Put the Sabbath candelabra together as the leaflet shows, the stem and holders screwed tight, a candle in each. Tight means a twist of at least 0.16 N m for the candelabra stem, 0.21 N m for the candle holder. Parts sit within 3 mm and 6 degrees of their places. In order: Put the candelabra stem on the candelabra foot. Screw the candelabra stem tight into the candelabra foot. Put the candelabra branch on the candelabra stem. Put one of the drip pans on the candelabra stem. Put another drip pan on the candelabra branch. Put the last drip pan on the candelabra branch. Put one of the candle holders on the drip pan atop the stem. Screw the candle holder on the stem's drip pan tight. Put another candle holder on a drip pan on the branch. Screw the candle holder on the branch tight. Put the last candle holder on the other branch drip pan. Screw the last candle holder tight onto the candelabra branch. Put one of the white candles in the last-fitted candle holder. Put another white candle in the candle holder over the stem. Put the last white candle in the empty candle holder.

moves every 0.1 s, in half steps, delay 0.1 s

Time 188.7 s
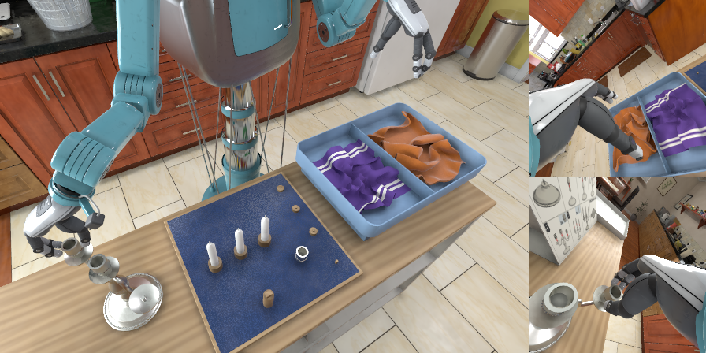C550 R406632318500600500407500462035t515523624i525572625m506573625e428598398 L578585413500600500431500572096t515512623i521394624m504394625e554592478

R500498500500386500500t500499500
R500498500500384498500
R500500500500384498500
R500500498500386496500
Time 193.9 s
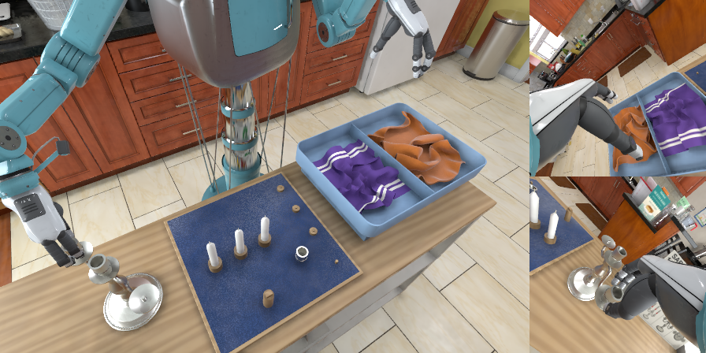C550 R405632319499600501563501422036t515521624i524572625m506572625e391584408 L578585413500600500431500572096t515512623i521394624m504394625e554592478

R502498498500386498500t501510498i499495499m500495498
R500498498500396498500t500501500i499498500m500498500
R500496498500470498500t500504499m500498499
R500496498500556500500t501519494i499491497m500492497e489528555
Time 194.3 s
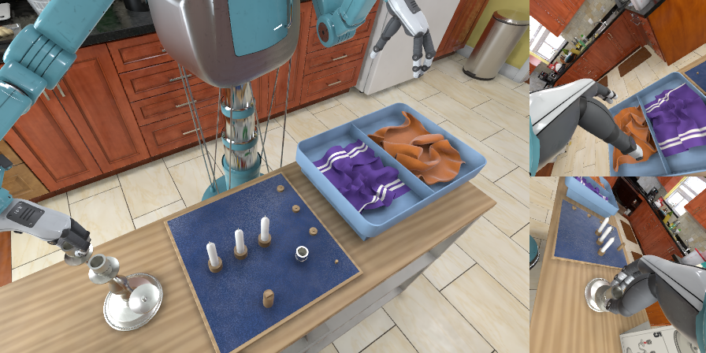C550 R405632318500600500599500485025t516527624i524566625m506566625e391572388 L578585413500600500431500572096t515512623i521394624m504394625e554592478

R500498504502602500500t503535486i498483494m499485493
R498498504500614500500t506539482i498481493m499483493
R500498502500616500500i497481493m499483492e510550592
R502498500498614500500t508537483i496480493m500481492
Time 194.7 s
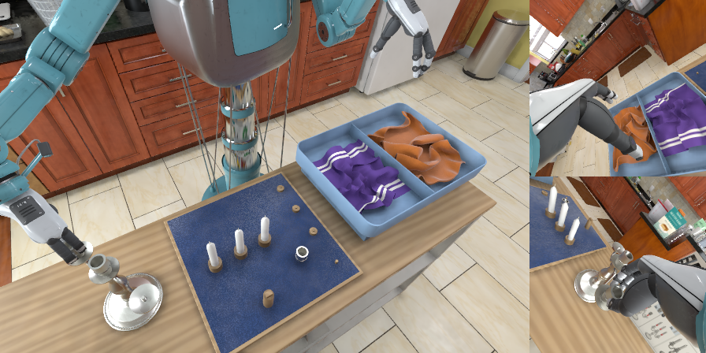C550 R405632319499600501566501425019t513531623i525564625m506565624e389579403 L578585413500600500431500572096t515512623i521394624m504394625e554591478

R502498500498614500500e561562550
R504498500498616500500
R504498500498616500500t506533485i497480493m499483492
R504500500500616500500t506530487i497483494m499485493
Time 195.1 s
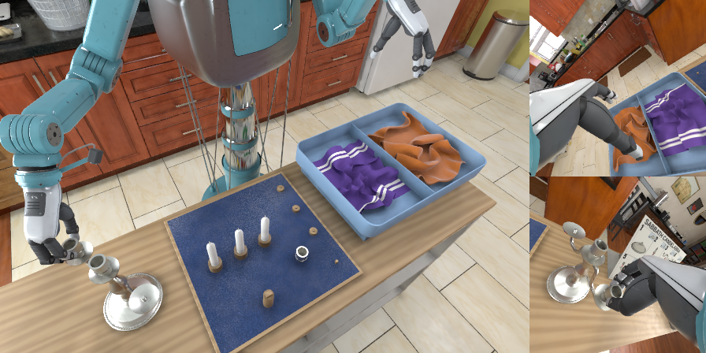C550 R405632319500600500489500401019t514531624i524565625m507565625e400592414 L578585413500600500431500572096t515512623i521394624m504394625e554591478

R504498498500616500500t505527490i497485495m499487495
R504498498500616500500t505525491i497485495
R502498498500614500500t505523491i498485495m500488495
R502498498500614502500t505523492i498486496
